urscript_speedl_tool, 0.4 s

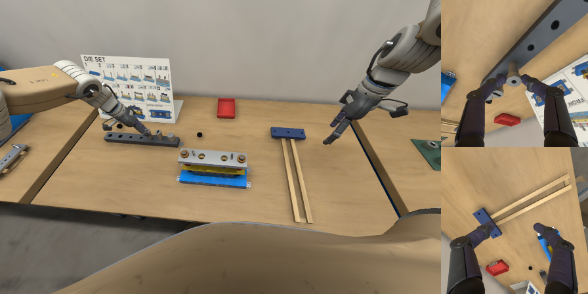R 349 361 296, 0 100 0, -59 0 -81, 69, tips 0 -43 146, 0 42 147. L -334 510 423, 21 96 18, -64 0 77, 23, tips 0 19 146, 0 -21 147. Base. Head -9 56. Camera 597, 0 83 55, 100 0 0

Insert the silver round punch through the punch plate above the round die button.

speedl(in_tool([0.000, 0.000, 0.000, 0.00, 0.00, 0.00]), a=5) # right
rq_move(116) # right
set_thumb([0.000, 0.000, 0.000]) # right
set_index([0.000, 0.000, 0.000]) # right
speedl(in_tool([-0.020, -0.001, -0.067, 0.00, 0.00, 0.00]), a=5) # left
rq_move(240) # left
set_thumb([0.000, 0.000, 0.000]) # left
set_index([0.000, 0.000, 0.000]) # left
set_base([0.000, 0.000, 0.000])
set_head([0.00, 0.00])
